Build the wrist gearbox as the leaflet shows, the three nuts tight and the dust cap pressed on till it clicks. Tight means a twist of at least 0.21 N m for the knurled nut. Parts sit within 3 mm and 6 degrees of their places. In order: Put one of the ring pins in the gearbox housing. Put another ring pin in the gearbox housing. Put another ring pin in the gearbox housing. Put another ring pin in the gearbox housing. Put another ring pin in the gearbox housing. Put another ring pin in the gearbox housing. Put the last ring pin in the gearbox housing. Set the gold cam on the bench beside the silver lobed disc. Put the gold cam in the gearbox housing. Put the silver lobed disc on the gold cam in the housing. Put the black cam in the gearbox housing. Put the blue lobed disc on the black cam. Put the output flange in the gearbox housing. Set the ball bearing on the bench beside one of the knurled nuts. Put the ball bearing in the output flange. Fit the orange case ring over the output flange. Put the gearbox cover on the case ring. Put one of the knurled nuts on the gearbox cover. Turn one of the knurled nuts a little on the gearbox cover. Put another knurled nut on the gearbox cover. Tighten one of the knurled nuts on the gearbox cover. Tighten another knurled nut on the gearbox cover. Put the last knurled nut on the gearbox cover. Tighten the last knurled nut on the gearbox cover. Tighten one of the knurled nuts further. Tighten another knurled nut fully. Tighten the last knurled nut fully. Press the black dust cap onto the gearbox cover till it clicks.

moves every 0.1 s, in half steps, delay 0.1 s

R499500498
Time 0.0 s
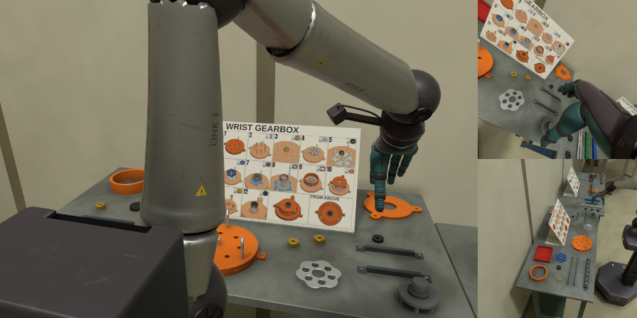C521 R565582411500600500529500596096t515488623i521606624m504606625r487607622l472604602e489493347

Rm500498500
Ri498500500m500481499r500489501l500498501
Ri496500500m500456485r500458494l502476507
Ri495500500m502445462r502437467l506446496
Rm502459456r503449447l507439468
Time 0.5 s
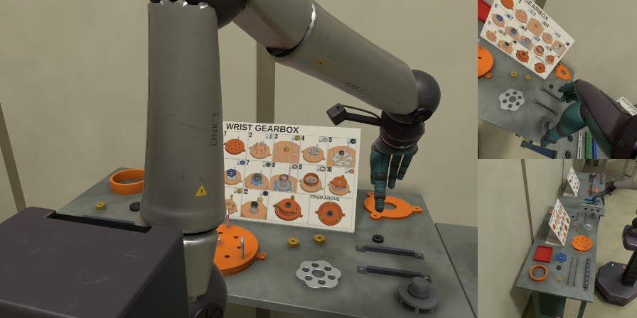C521 R564582411500600500529500596080t515488623i517606624m504561609r488562613l474577609e489493347

Ri498500500m502483469r502477457l505461455
Rm501496487l501489465
Rm500499494r500500496l500500486
Rt500501500i500499500m500500496r500501495l500501493
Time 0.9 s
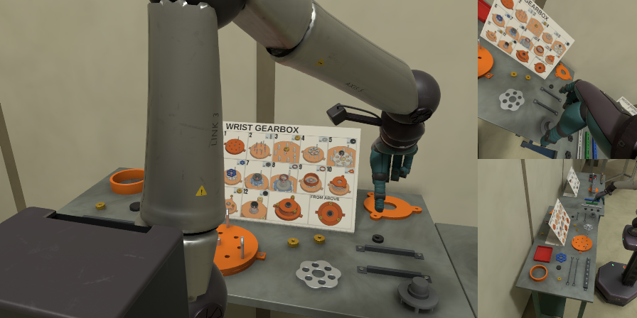C521 R564582411500600500529500596072t515488623i516605624m506544578r490539571l478538564e489493347

R484502503500494500500t500512501i500489501m500500497l501501496
R457510512500486500500t500514501i500488501
R422520522500474500500t500515501i500485501
R393528530500462500500t500513500i500486500
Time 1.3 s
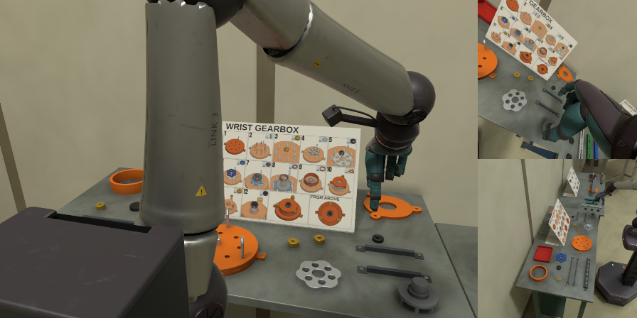C521 R561583412500600500524500597054t515500624i516594625m506544575r490540566l479539559e488493346

R374534536500452500500t500513500i500487500
R366536538500444500500t500513500i500488500
R364538538500438500500t500512500i500488500
R364538538501434502500t500510500i500488500
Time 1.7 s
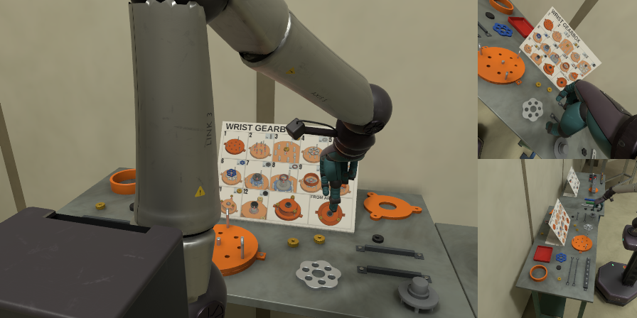C521 R538589419501600500492501600027t515517624i516575625m506544575r490540566l479539559e485492344

R364538538501430502500t500509500i500490500
R364538538501428502500t500508500i500496500
R364538538501426502500t500503500i499497500
R362538539501424502500t500499500
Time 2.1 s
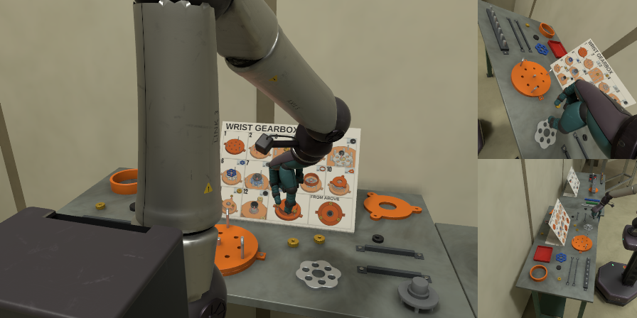C521 R515596426500600500453501588013t515527625i515567625m506544574r490540566l479539559e487493347

R365536540501424502500t501506498i501491498m500500499r500500499l500500499
R364538538501422502500t500502500i500498500m500500499r500500499l500500501
R364538538501422502500t500508498i501493498m500500499r500500499l500500499
R364538538501422502500t501513497i502489497m500500497r500500497l500500497
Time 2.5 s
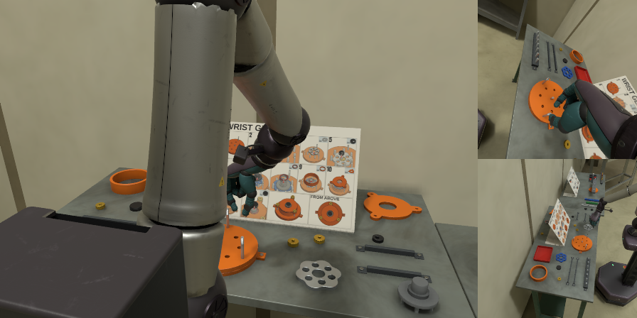C521 R495601432500600500423500564008t516529624i516562625m506544574r490540566l479539559e490494354

R364538538501424502500t499499501i499503501m500500501r500500501l500500501
R366540538501426502500t499494502l500500502
R366540538501428502500m500500502r500500502l500500502
R366542538501430502500
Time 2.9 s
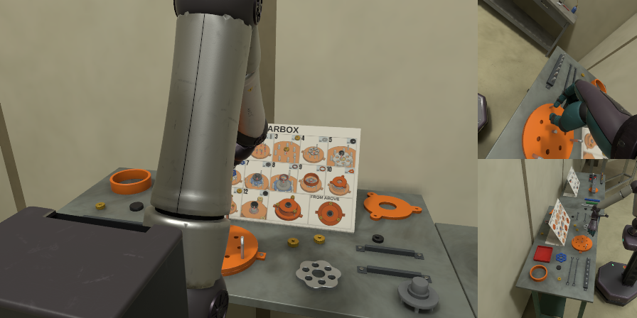C521 R470609440500600499402500520009t515530624i515563626m506544574r490540566l478539560e493500372

R366542538502432499500
R365544536502436499500i500501500
R368548537503440501500e459562602
R372552535501446502500
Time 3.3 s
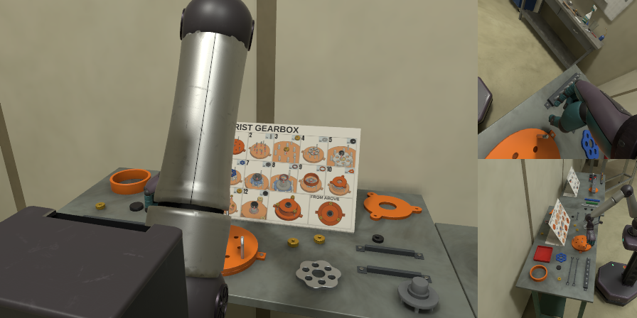C521 R450615446501600500401500486010t515529625i515564626m506544574r490540566l478539560e492506385

R391556529501456502500
R422556520500468500500
R456544510500482500500
hold
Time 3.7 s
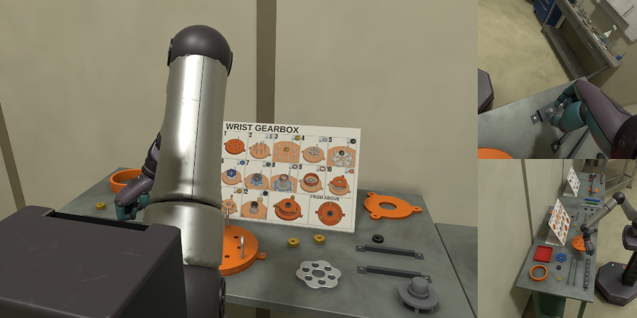C521 R433625451500600499407500462010t515528625i515564626m506544574r490540566l478539560e484517400

hold
R499500498
hold
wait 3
R503498497
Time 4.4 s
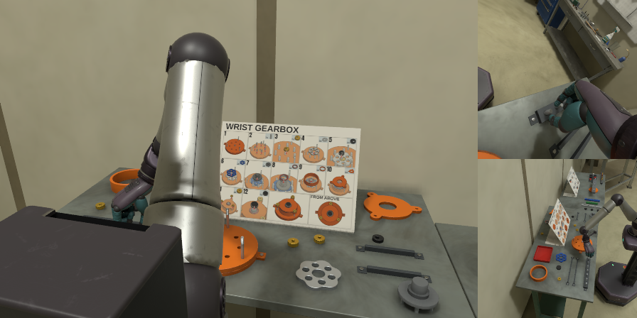C521 R432627451500600499408500461010t515528625i515564626m506544574r490540566l478539560e483520403

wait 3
R497510497503500501500
R490524498
R490534498
R495538498
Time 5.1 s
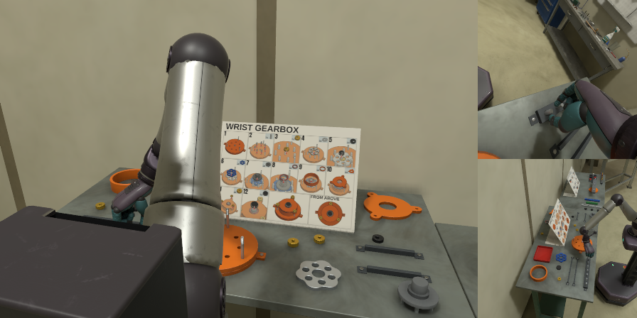C521 R431629451500600500408500461010t515528625i515564626m506544574r490540566l478539560e483521404

R499532498
R501522497
R501512497
hold
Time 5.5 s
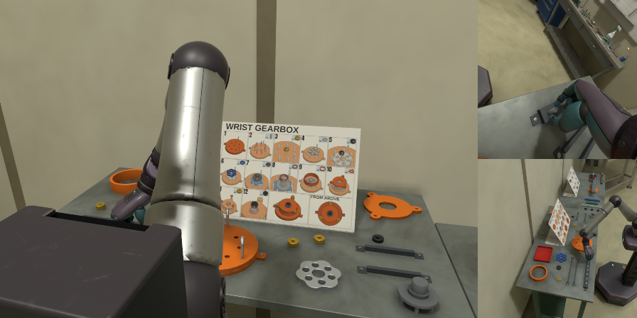C521 R430634451500600500408500461010t515528625i515564626m506544574r490540566l478539560e483524406

hold
Rt500506500i500494500
hold
Rt501506500i501494500
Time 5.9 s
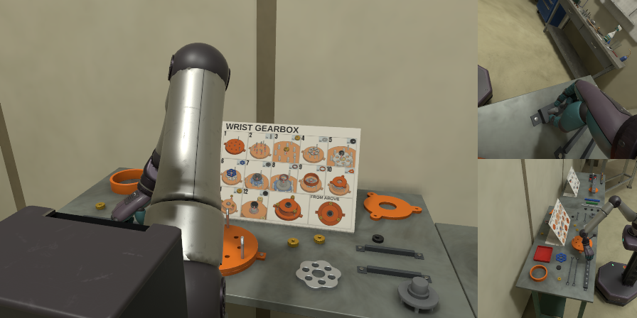C521 R430635451500600500408500461006t515531625i515562626m506544574r490540566l478539560e483524406

Rt500505500i501494500
Rt500505500
Rt500504498i500495498
Rt501508497i501491496m500500497r500500498l501500498
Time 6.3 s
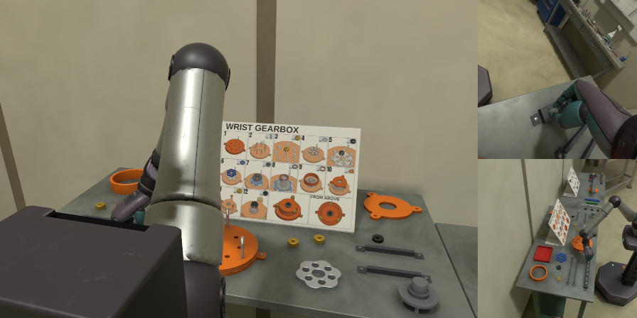C521 R430635451500600500408500461001t515535625i516558627m506544574r490540566l478539560e483524406

Rt501512496i502488495r500500497
R501496497m500500497r500500497l501501497
R501484497m500500497r500500497
R506470498t502512496m500500497r500500497l501500498
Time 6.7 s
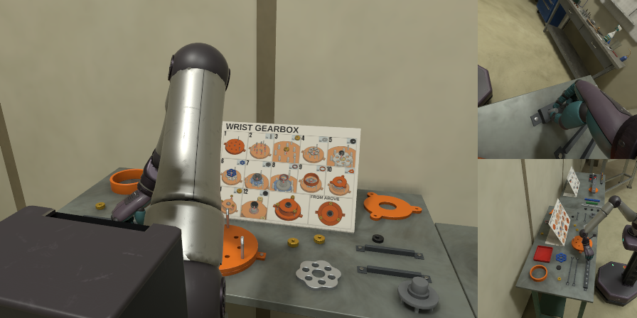C521 R430635451500600500408500461000t515535624i516557625m506544571r490540563l479540557e483524406

R525454507500504500500m500500497r500500497l500500498
R550446516500508500500
R586450529500514500500m500500497r500500497l500500498
R614462538500518500500e540488483
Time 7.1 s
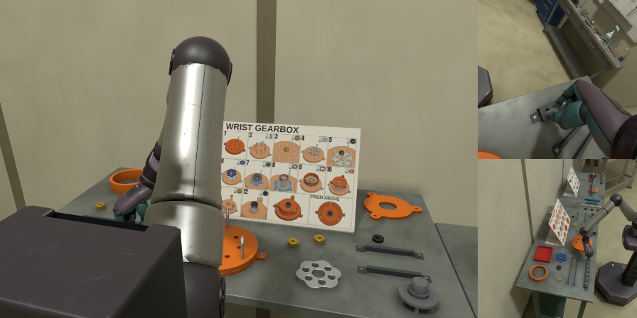C521 R433629452500600500407500462000t515536624i516557625m506544568r490540560l479540555e484521403

R632478544500520500500m500500497r500501497l500501498
R637488546500522500500
R638494548500524500500m500500497l500501498
R640500547500524500500
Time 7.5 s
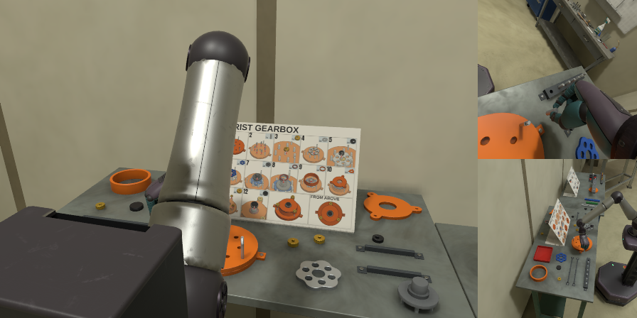C521 R456624460500600501403500474000t515536624i516557625m507544565r490541557l478541552e494520401

R640504547500524500500m500501498r500501499l500501499
R634510545500520500500
R609518536500516500500
R576526524499510498500r499502499
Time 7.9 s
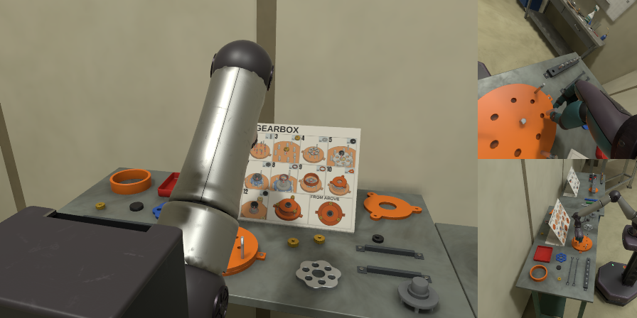C521 R476625468499600500401499486000t515536624i516557625m507545562r490542556l478542551e501524402

R541522511
hold
R506502499
hold
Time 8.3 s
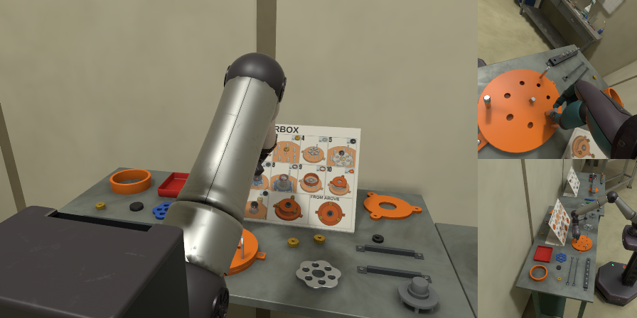C521 R485628471500600500400500490001t515536624i516557625m507545562r490543556l478542551e505528404

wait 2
R497500499502500499500
R494500501500500496500
R492504501499500494500
R492506501
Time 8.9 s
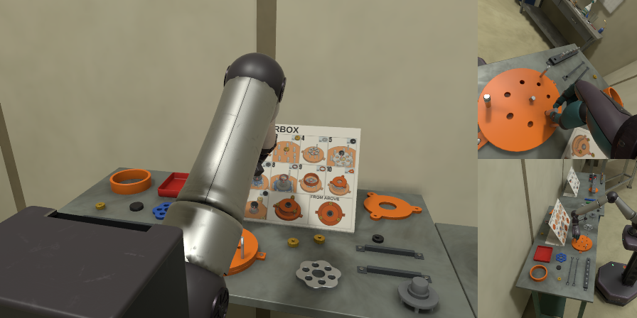C521 R485629471501600500400501490001t515536624i516557625m507545562r490543556l478542551e505528404

R494510501500500496500
R497512499
R499512498
R501512497e495508509
